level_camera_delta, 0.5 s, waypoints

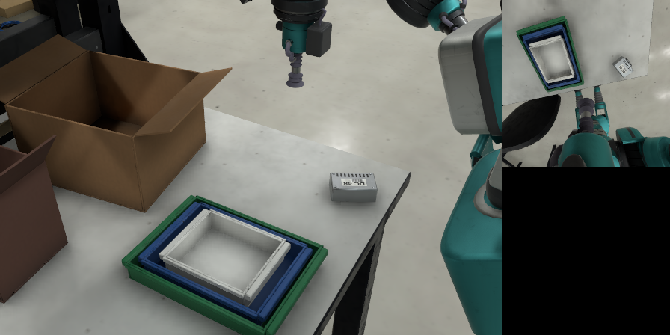R 59 360 670, 0 100 0, 51 0 86, 40. Camera 642, 0 60 80, 100 0 0

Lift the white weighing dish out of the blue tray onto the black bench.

R411632423500500500500
